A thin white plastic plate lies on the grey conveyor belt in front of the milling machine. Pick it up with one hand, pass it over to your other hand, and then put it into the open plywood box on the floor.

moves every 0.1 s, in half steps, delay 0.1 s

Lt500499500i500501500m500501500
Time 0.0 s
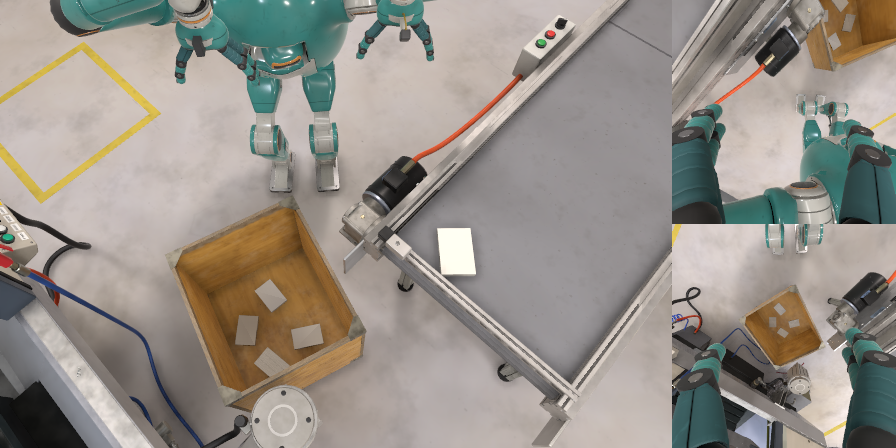C566 R435687415501600499600499501126t500425646i512574647m488574647e373665436 L525703442500600500400500499126t500575645i512426647m488426647e580680476

L505506487496500499500t500497501i500502501m500502501
L512516466490502499500t500493503i500505502m500505502
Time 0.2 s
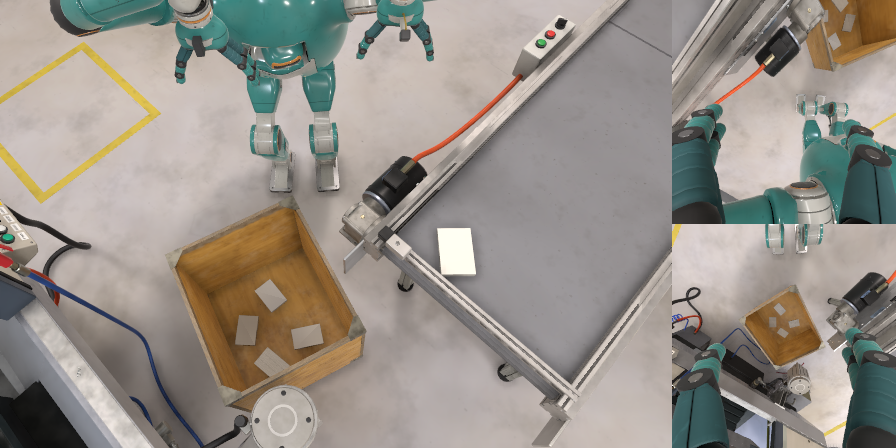C566 R435687415501600499600499501126t500425646i512574647m488574647e373665436 L526703441501600499400501499126t500574646i512427647m488427647e580680476

L519528445485504499500t500497501i500503501m500503501e510524497
L528536427479504499500t500489503i500509502m500509502e511530498
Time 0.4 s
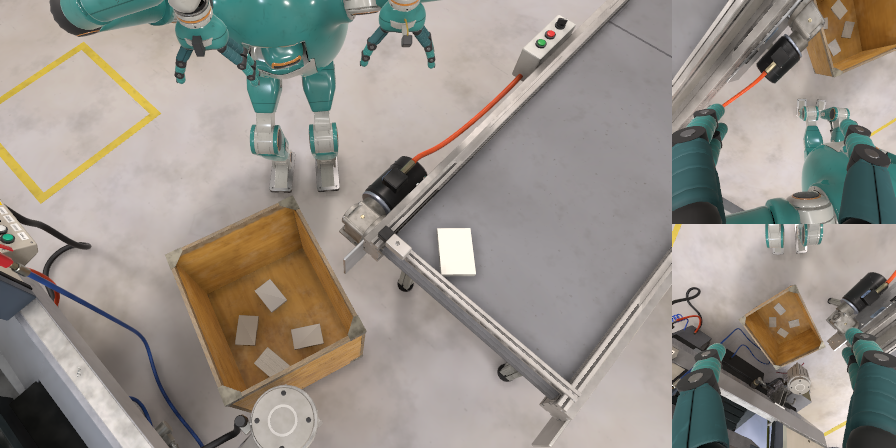C566 R435687415501600499600499501126t500425646i512574647m488574647e373665436 L528706435501600494400501500123t500570647i512430648m488430648e581683476

L531540418477504500500t500499498i500502499m500502499
L531542416475504500500t500502499i500497499m500497499
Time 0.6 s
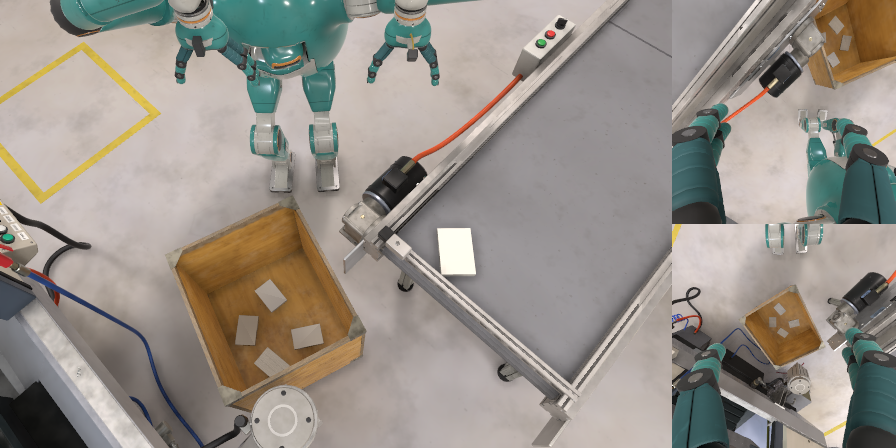C566 R435687415501600499600499501126t500425646i512574647m488574647e373665436 L532712424501599484400501502116t500566647i512434648m488434648e582685476

L532544414473504497500t500497500i500502500m500502500
L531544411473504497500t500499499i500501499m500501499
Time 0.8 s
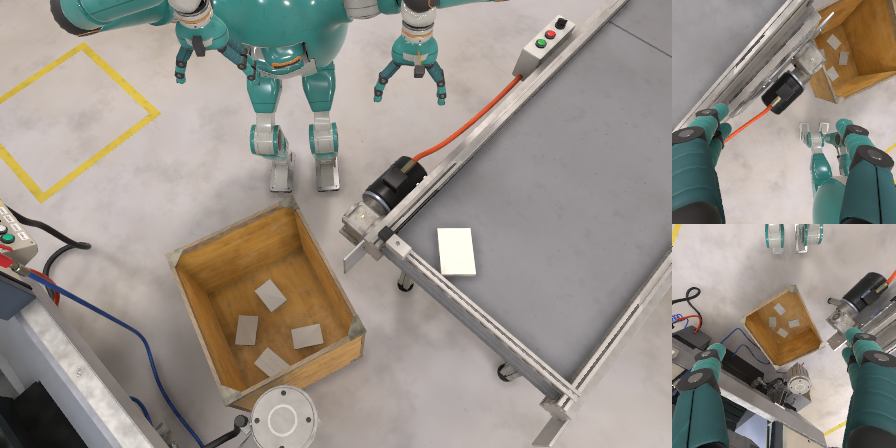C566 R435687415501600499600499501126t500425646i512574647m488574647e373665436 L535716414502597474400502503116t500566647i512433648m488433648e583687477

L531544411473504499500t500498499
L533542412473504499500t500499498i500501499m500501499
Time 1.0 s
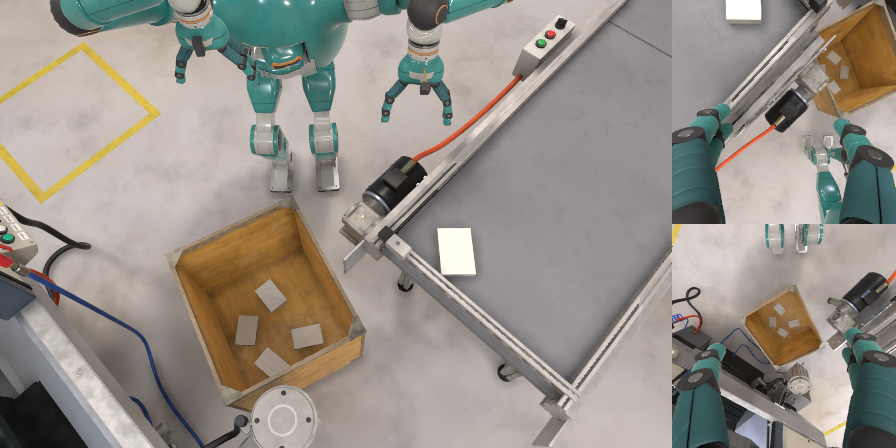C566 R435687415501600499600499501126t500425646i512574647m488574647e373665436 L539721404501594466400503505115t500566646i512434647m488434647e584689478

L533542412473504499500t500498499i500503499m500503499
L530544413473504497500t500497499i500504499m500504499
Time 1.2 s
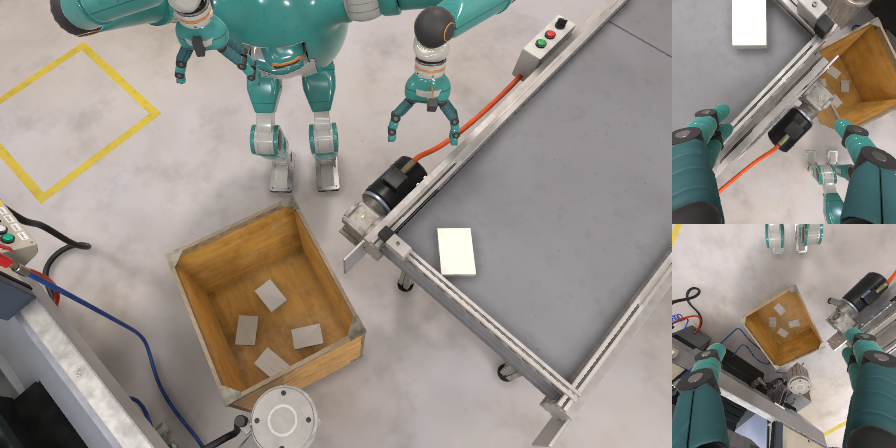C566 R435687415501600499600499501126t500425646i512574647m488574647e373665436 L541724397501591459400504506112t500564646i512435647m488435647e584690478

L531544411472504496500t500497500i500504500m500504500
L531544411473504499500t500497500i500505500m500505500
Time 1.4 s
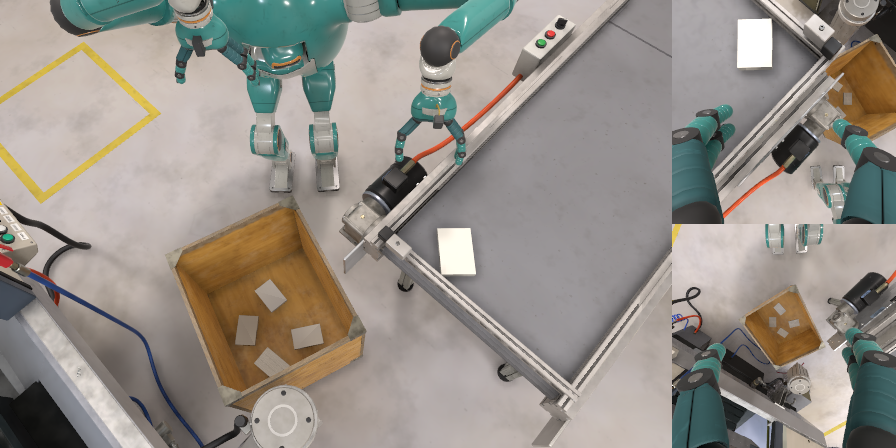C566 R435687415501600499600499501126t500425646i512574647m488574647e373665436 L545729387502587450400506507107t500562645i512438647m488438647e585692477

L532544414473504499500i500505500m500505500
L532544414473504499500t500498500i500505500m500505500e497506484
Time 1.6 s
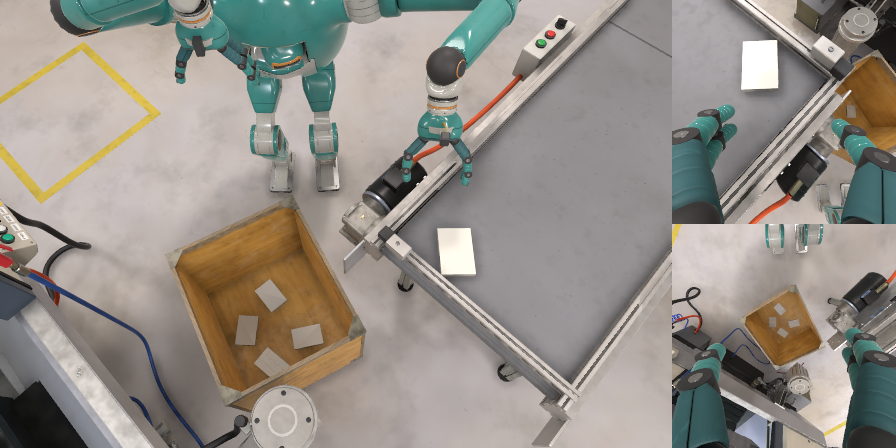C566 R435687415501600499600499501126t500425646i512574647m488574647e373665436 L548734377501582442401507508102t500561646i512441647m488441647e585693475

L529542417475504500500t500497500i500504500m500504500e493504477
L526538420479504499500t500497500i500503500m500503500
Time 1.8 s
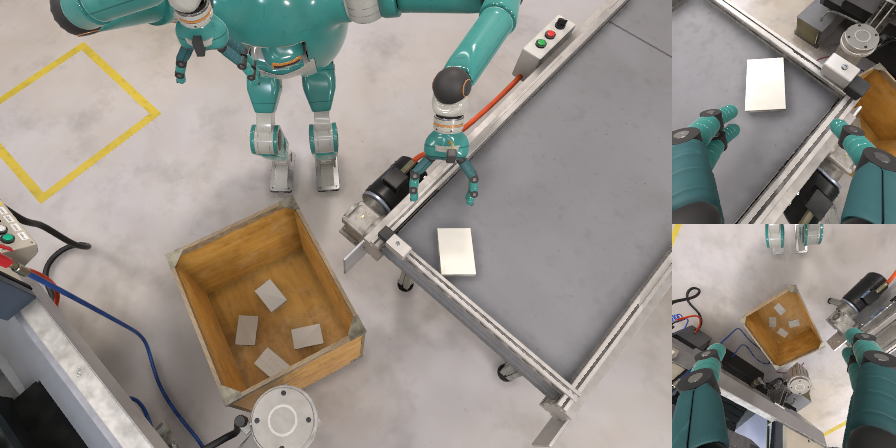C566 R435687415501600499600499501126t500425646i512574647m488574647e373665436 L552738368500576435401508508099t500559646i512444647m488444647e584693473

L523536428484502499500t500497500
L522534436489500500500t500497500
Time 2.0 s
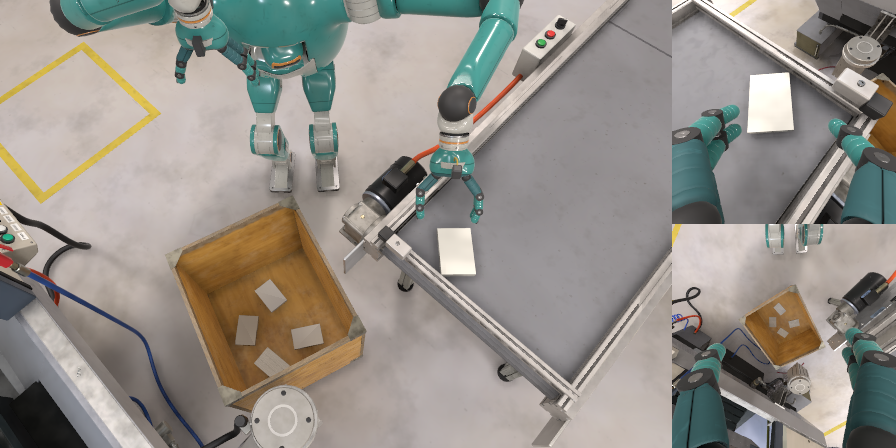C566 R435687415501600499600499501126t500425646i512574647m488574647e373665436 L554742360500572431401509509095t500558646i512445647m488445647e583695468

L519528445494500500500t500495501i500505501m500505501
L517524451t500498500i500501500m500501500
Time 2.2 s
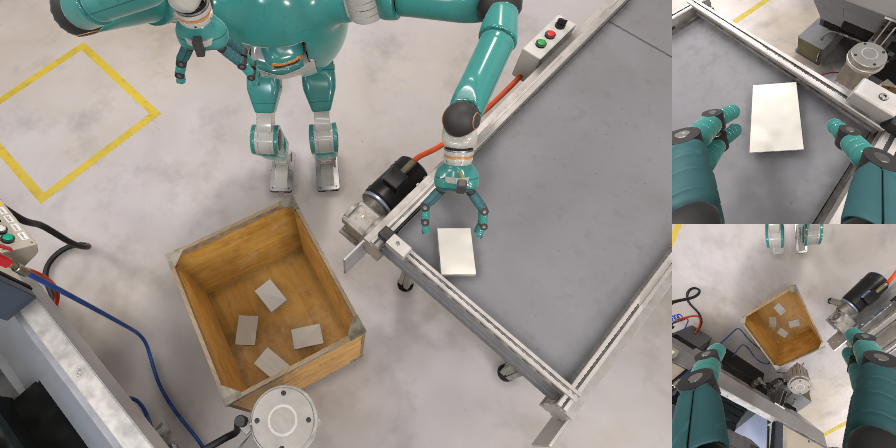C566 R435687415501600499600499501126t500425646i512574647m488574647e373665436 L557746352500571429401509509090t500555646i512447647m488447647e581696464

L512516466t500495500i500505500m500505500
L505506485t500501500i500499500m500499500
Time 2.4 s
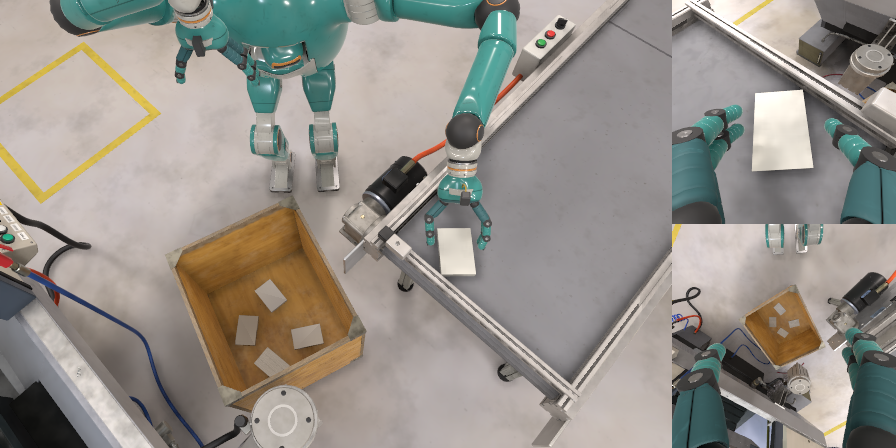C566 R435687415501600499600499501126t500425646i512574647m488574647e373665436 L558748350500571429401509509088t500553646i512448647m488448647e580697461

Lt500502500i500498500m500498500
hold
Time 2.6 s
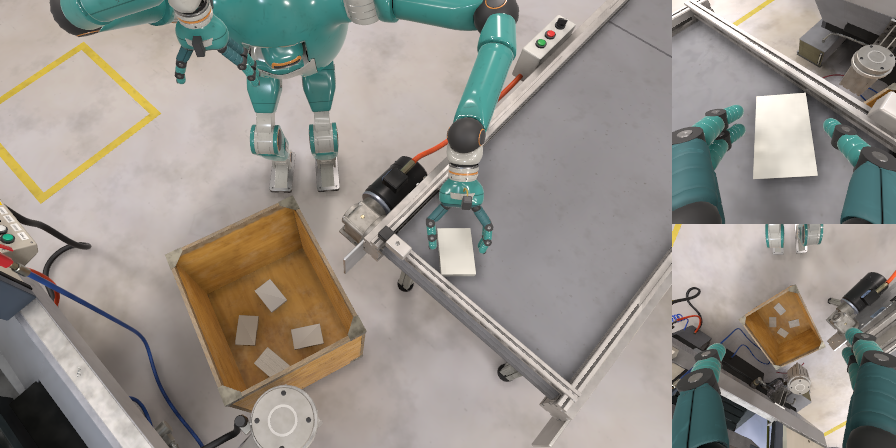C566 R435687415501600499600499501126t500425646i512574647m488574647e373665436 L558748349500571429401509509091t500555646i512447647m488447647e580697461

hold
L500502500
L503506499
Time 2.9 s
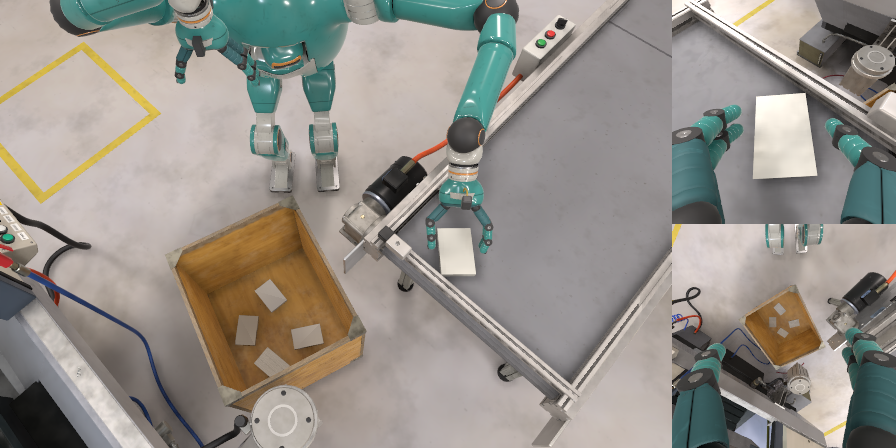C566 R435687415501600499600499501126t500425646i512574647m488574647e373665436 L558748349500571429401509509092t500555646i512446647m488446647e580697461

L503510499499502502500
L503510497
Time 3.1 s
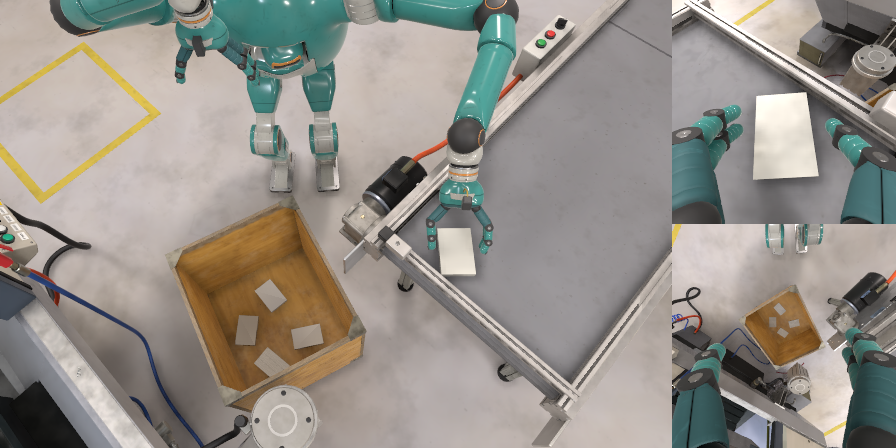C566 R435687415501600499600499501126t500425646i512574647m488574647e373665436 L558749349500570429401509510092t500555646i512446647m488446647e580697461

L505510498500500500500
L502512501
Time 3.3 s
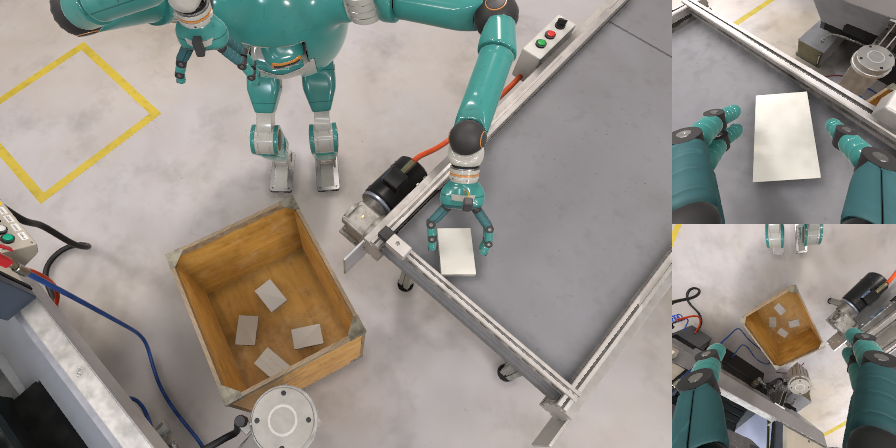C566 R435687415501600499600499501126t500425646i512574647m488574647e373665436 L559750349499570429401509510092t500555646i512446647m488446647e580698461

L500512500
L500512500
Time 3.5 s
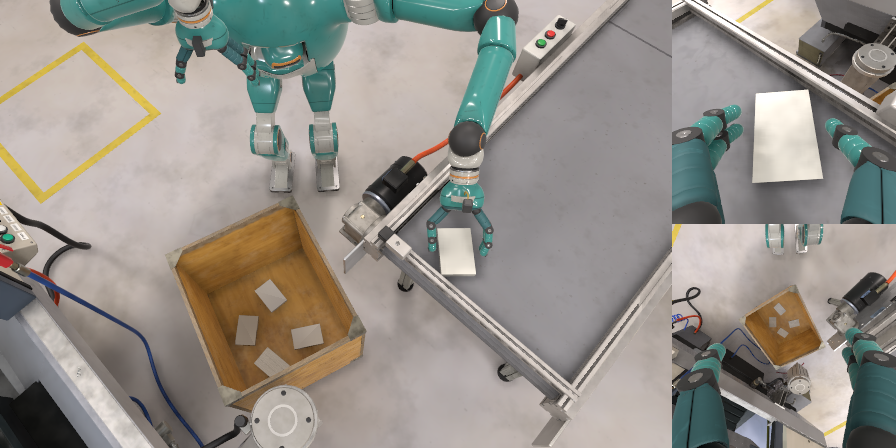C566 R435687415501600499600499501126t500425646i512574647m488574647e373665436 L559751349499571429401509510092t500555646i512446647m488446647e580698461

L500512500
L500510500
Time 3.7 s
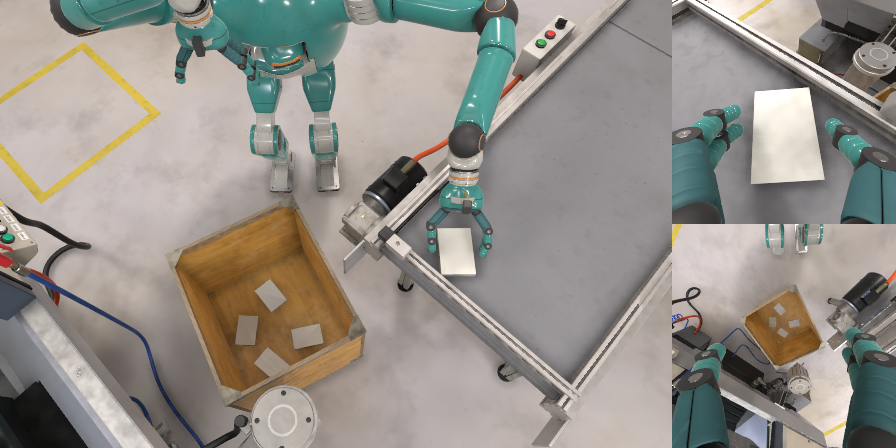C566 R435687415501600499600499501126t500425646i512574647m488574647e373665436 L559752349499570429401509510092t500555646i512446647m488446647e580699460

L500510500
L500512500
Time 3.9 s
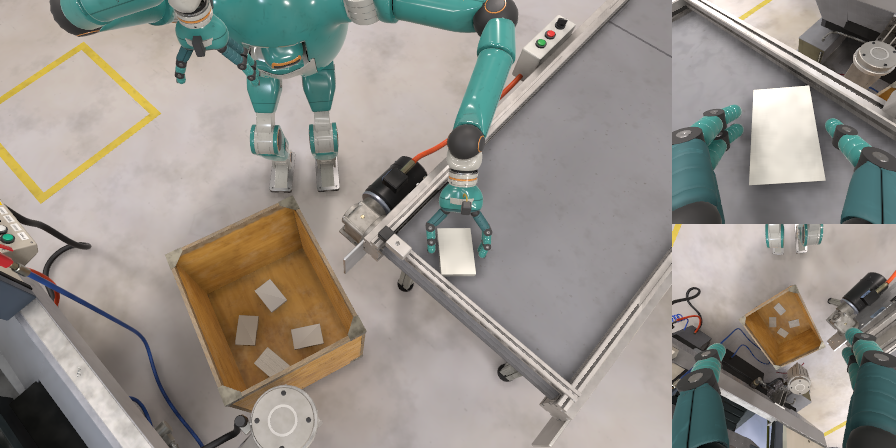C566 R435687415501600499600499501126t500425646i512574647m488574647e373665436 L559754349500570429401509510092t500555646i512446647m488446647e580699460

L500512500
L500510500
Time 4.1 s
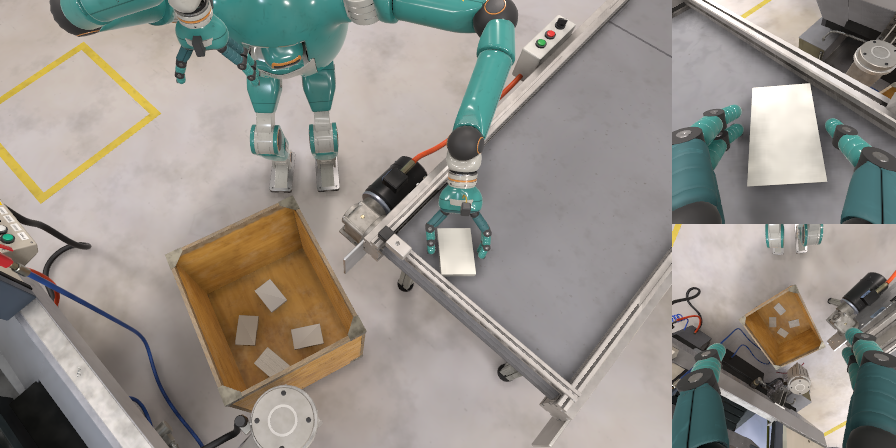C566 R435687415501600499600499501126t500425646i512574647m488574647e373665436 L559755349499570429401509510092t500555646i512446647m488446647e580699460

L500500500
hold
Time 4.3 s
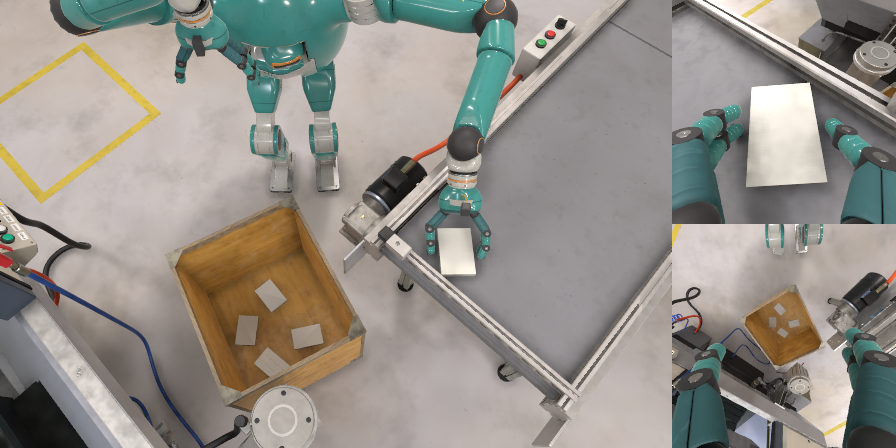C566 R435687415501600499600499501126t500425646i512574647m488574647e373665436 L559755349499570429401509509092t500555646i512446647m488446647e580699460

hold
Lt500500499
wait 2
Lt500496500i500503500m500503500
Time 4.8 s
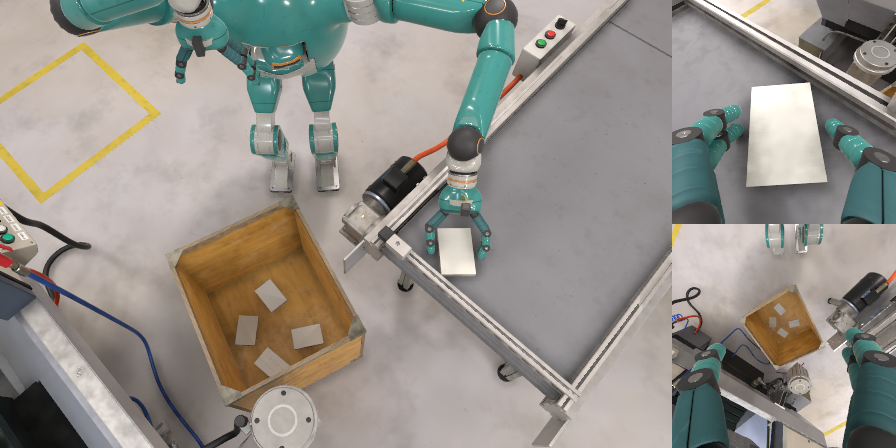C566 R435687415501600499600499501126t500425646i512574647m488574647e373665436 L559755349499571429401509510092t500555645i512446647m488446647e580699460

Lt500488501i500511500m500511500
Li500511500m500511500
Lt500491500i500511500m500511500
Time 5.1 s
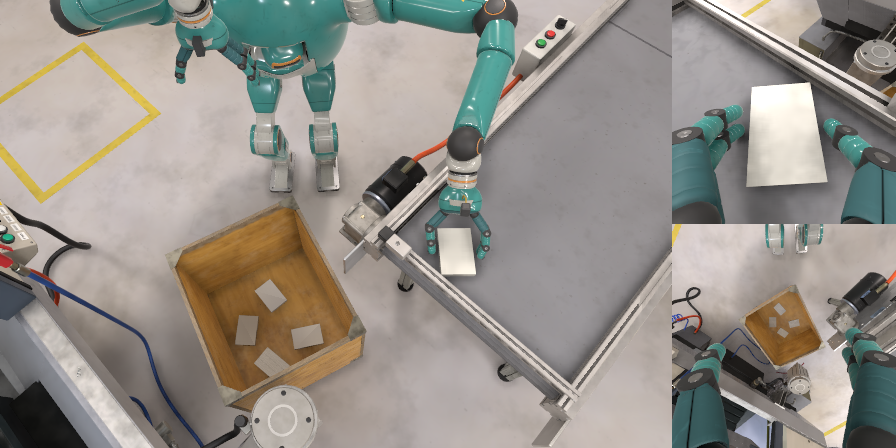C566 R435687415501600499600499501126t500425646i512574647m488574647e373665436 L559755349499570429401509510079t500548646i512452647m488452647e580699460

Li500512500m500512500
Lt500508500i500512500m500499500
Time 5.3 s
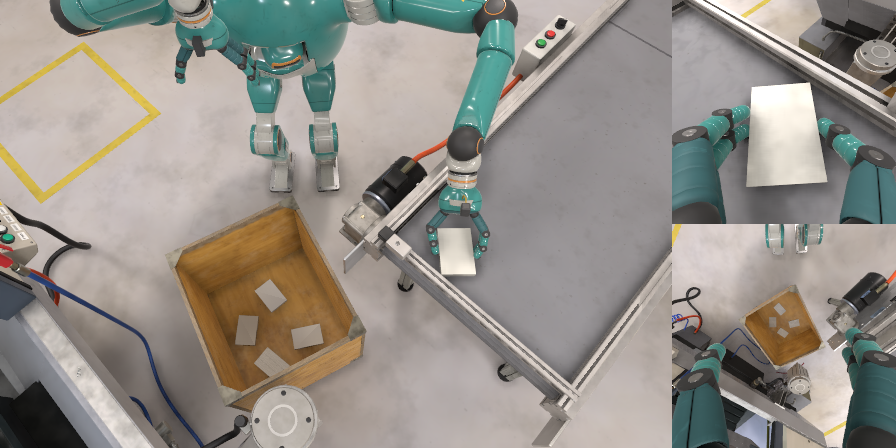C566 R435687415501600499600499501126t500425646i512574647m488574647e373665436 L559755349499570429401509510070t500544646i512458647m488456647e580699460

Lt500506500i500507500m500500499
Lt500493499i500504499m500506499
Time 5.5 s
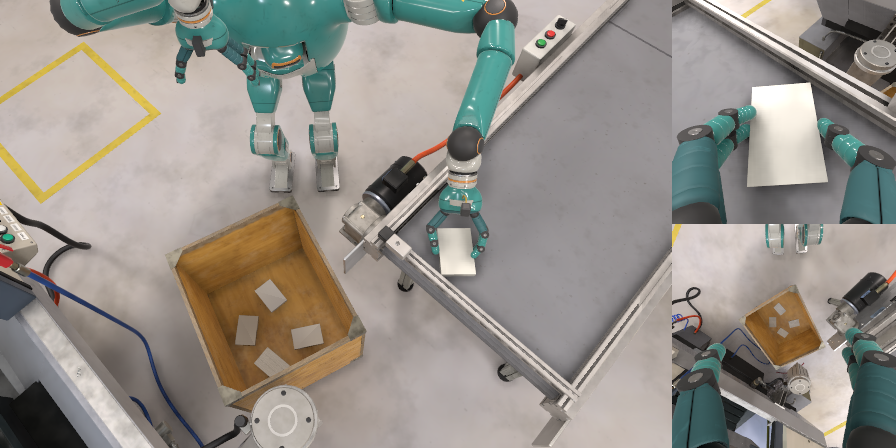C566 R435687415501600499600499501126t500425646i512574647m488574647e373665436 L559755349500570429401509510070t500548646i512466647m488456647e580699460

Lt500476497i500512497m500519498
Lt500468494i500518495m500526496
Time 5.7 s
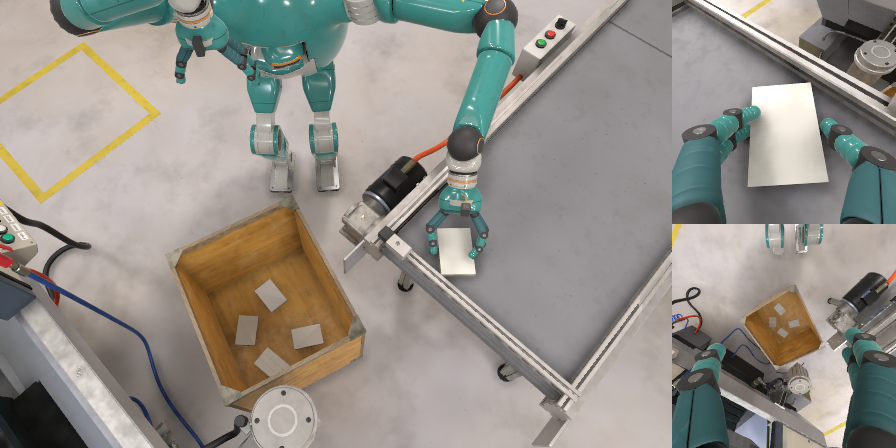C566 R435687415501600499600499501126t500425646i512574647m488574647e373665436 L559755349500570429401509510065t500545645i512468646m488458646e580699460

L502498501
Lt500471494i500513497m500533494
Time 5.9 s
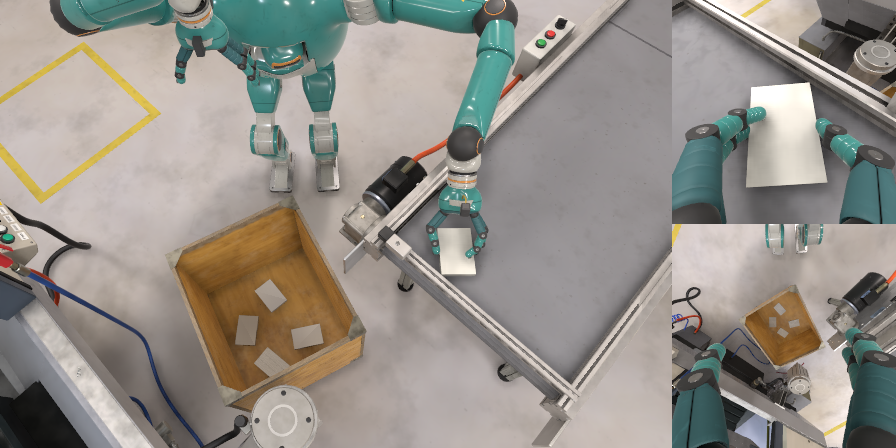C566 R435687415501600499600499501126t500425646i512574647m488574647e373665436 L559755349500571429401509510056t500541645i512480643m488455647e580699460

R496504499497496497500 L505490504m500536493
R492506497492490493500 L506478506m500538492
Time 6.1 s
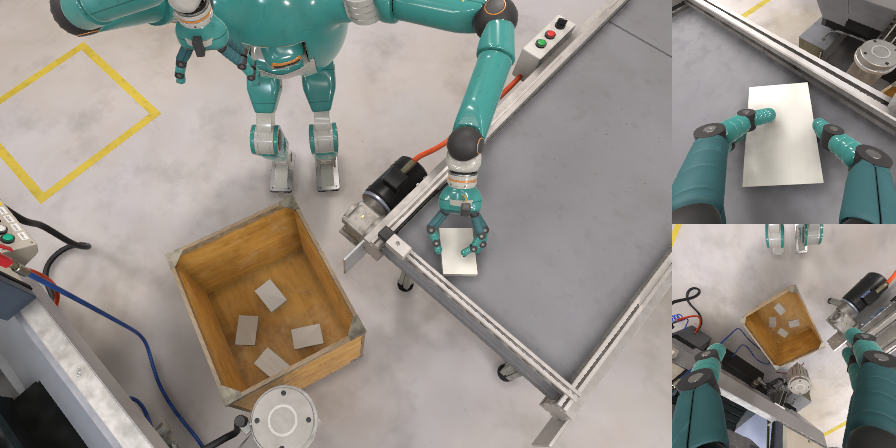C566 R435687415501600499600499502126t500425646i512574647m488574647e372665436 L559755349500571429401509510051t500539645i512486642m488454647e580699461

R488508498488488492500 L504464506
R488510498486488491500 L502452505
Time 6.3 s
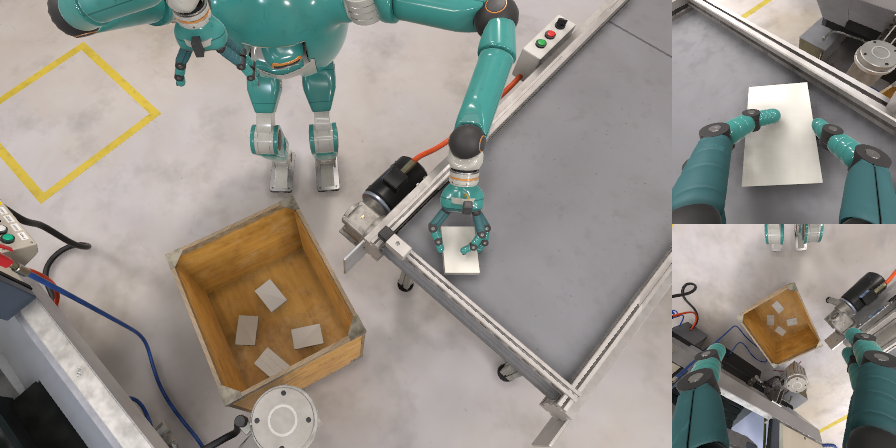C566 R434688415504600495600496506126t500425646i512574647m488574647e368666437 L560752350500571429401509509050t500538645i512489641m488454647e580698462

R487512495485486488500 L498430506501500503500
R487512495483482488500 L489414509502500507500
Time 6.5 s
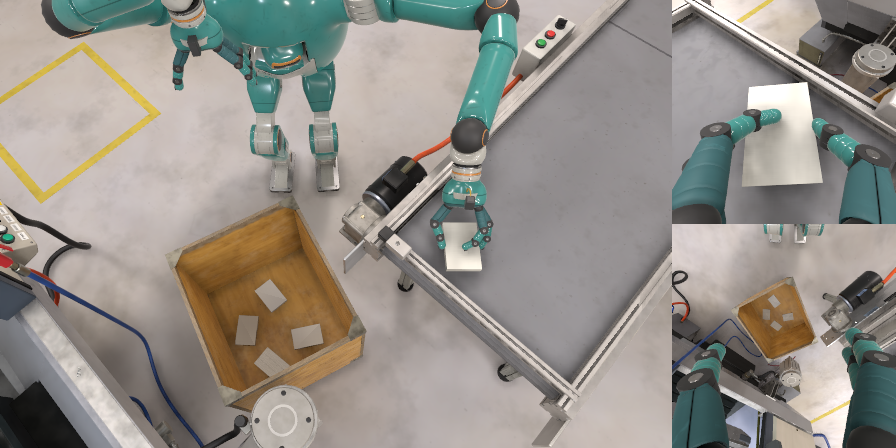C566 R433689414508599490599493511126t500425646i512574647m488574647e364668438 L560746350499571429401509510050t500538645i512489641m488454647e581697463

R485514495483482488500 L460424518502502518500
R485514495483482488500 L434448526505504529500
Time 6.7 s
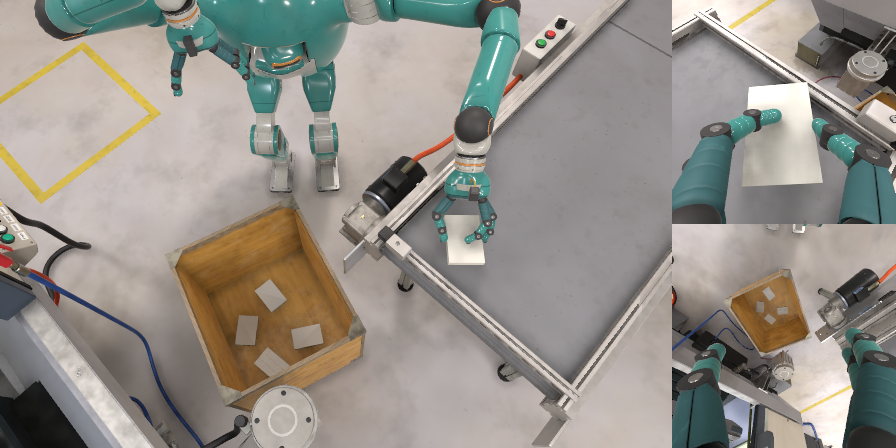C566 R431691413515597483597489520126t500425646i512574647m488574647e359670439 L556735352494571430401502510050t500538645i512489641m488454647e581695464

R485514495483482488500 L420468529507504534500
R483514494483482488500 L415480530506504536500
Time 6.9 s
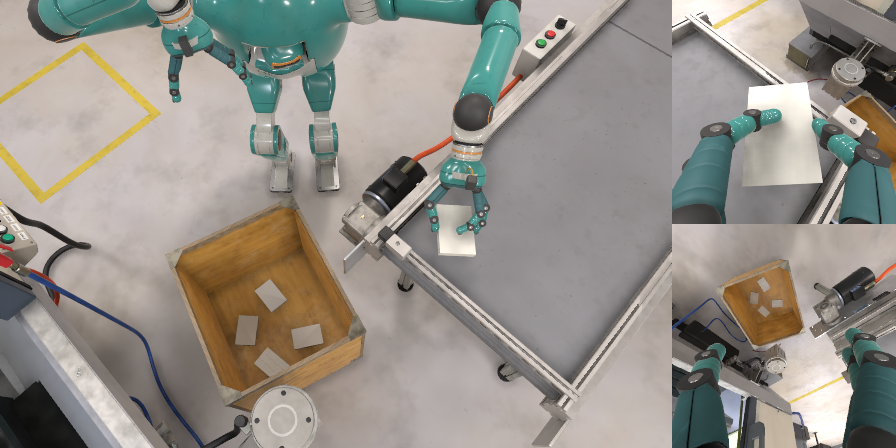C566 R430692413519596479596487526126t500425646i512574647m488574647e354673440 L550732354487571431401492511050t500538645i512489641m488454647e581694465

R483514494484482486500 L413486531506506538500
R485514495484482486500 L413488531506506538500e503496510
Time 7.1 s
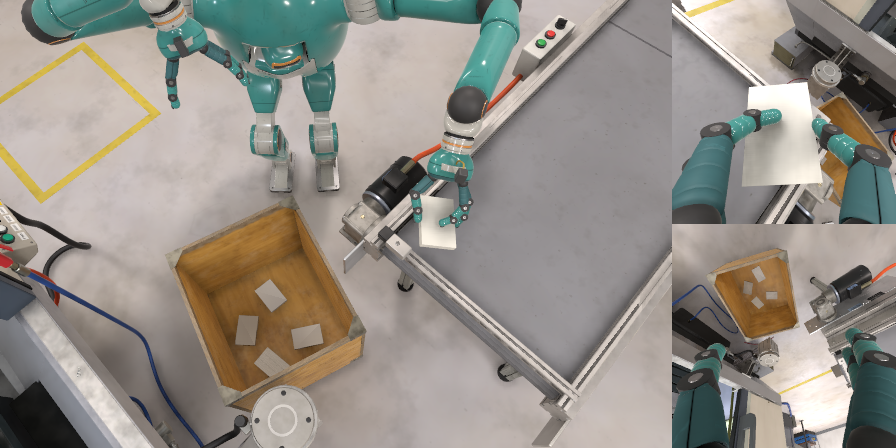C566 R428693412525593474593484533126t500425646i512574647m488574647e348676442 L540730358476570433403479512050t500538645i512489641m488454647e581694466

R485514495483484488500 L415488532506504538500e502496507
R485514495483484488500 L413486531506504538500e501496504
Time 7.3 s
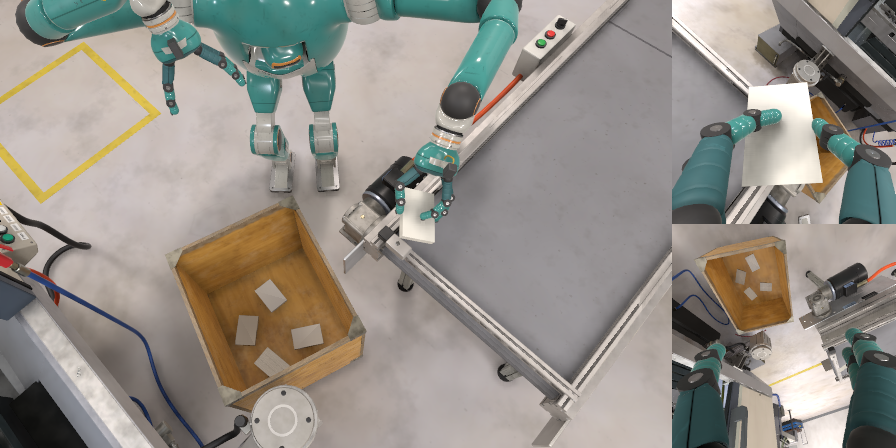C566 R427695411531590470590482540126t500425646i512574647m488574647e343679444 L530729361465568435407465514050t500538645i512489641m488454647e582694467

R485514495483482488500 L415488530506506536500
R485514495484482486500 L415486530506506536500
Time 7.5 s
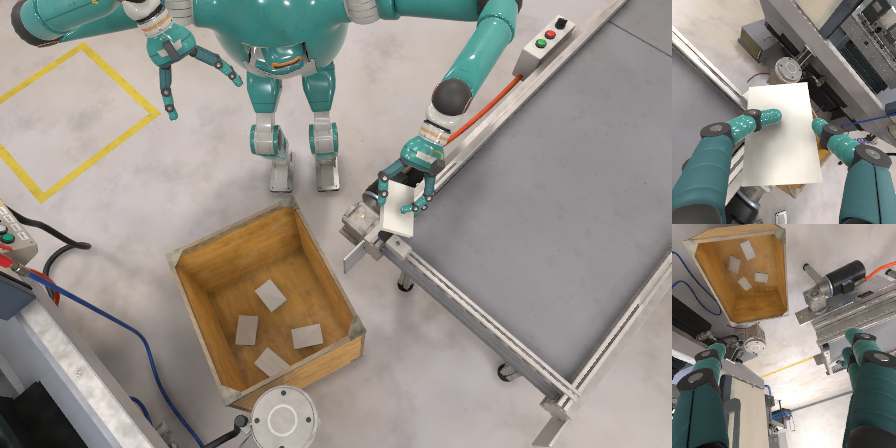C566 R425696411537586466586481547126t500425646i512574647m488574647e339682447 L520727365455563437413452514050t500538645i512489641m488454647e582694467

R485516495484482486500 L415488532506504536500
R485514495483482488500 L413488531506504538500
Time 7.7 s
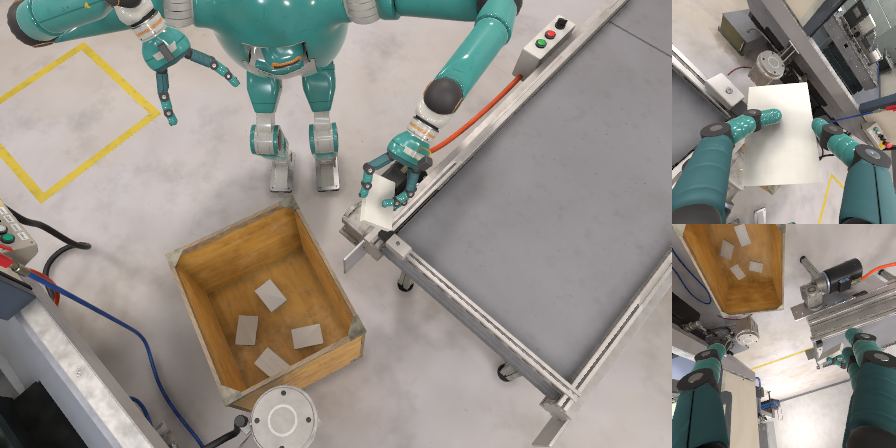C566 R423698410546581463581480556126t500425646i512574647m488574647e334686451 L508725369443557440423438514050t500538645i512489641m488454647e582694467

R484514492483482488500 L413488531506506538500
R484514492483482488500 L415488532506506538500
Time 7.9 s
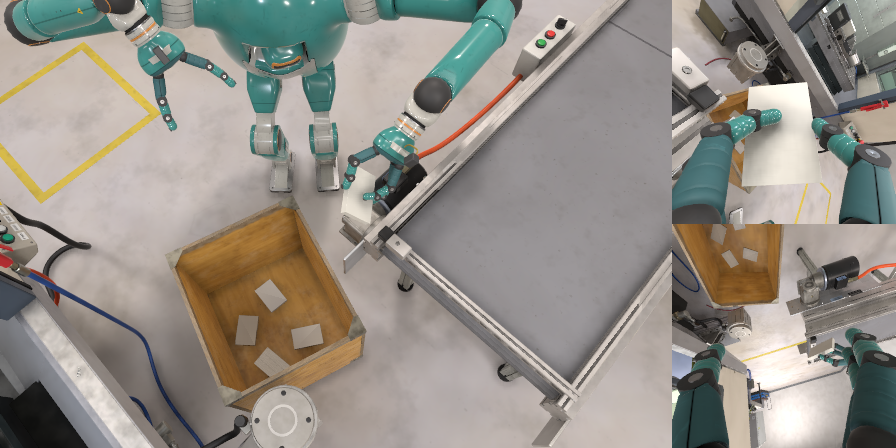C566 R422699409550577461577481561126t500425646i512574647m488574647e329688456 L501724372437551442431429514050t500538645i512489641m488454647e581695466

R485514495482482485500 L413490531506504536500
R485516495482484485500 L414490529506504536500
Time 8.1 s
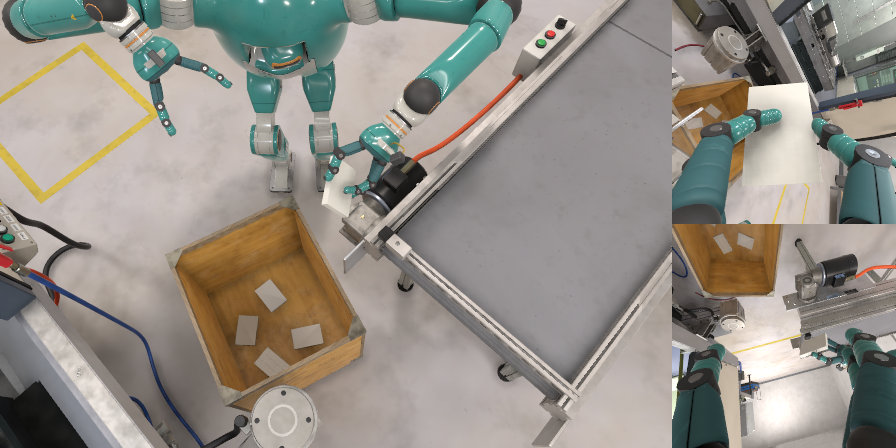C566 R420701408558571460570482569126t500425646i512574647m488574647e325691461 L489723376428541445444418512050t500538645i512489641m488454647e581696464

R484516492484484486500 L413488531506506538500e488500475
R486516493483482488500 L413488531504506537500e481496468
